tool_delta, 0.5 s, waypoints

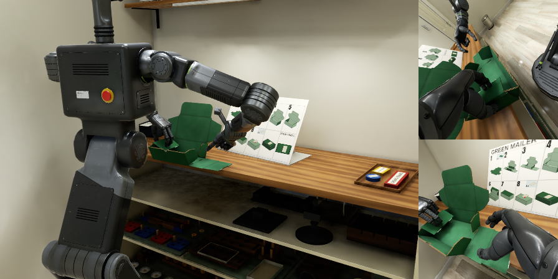R 3 455 1653, -67 64 38, 48 -2 88, 63, tips 15 8 125, 24 86 126, 7 85 126, -10 41 66, -22 39 60. L -233 479 1817, 6 100 6, -82 2 58, 43, tips 16 -20 124, 24 -78 125, 6 -77 125, -10 -41 61, -21 -40 55. Base. Camera 1367, -1 25 97, 100 3 0

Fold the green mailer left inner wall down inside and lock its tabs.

R490506498491510510499t500500500i500499500m500499499r500500499l500500500 L500503506498501500484t501478495i499514498m499512497r500500499l500499498 B500501500
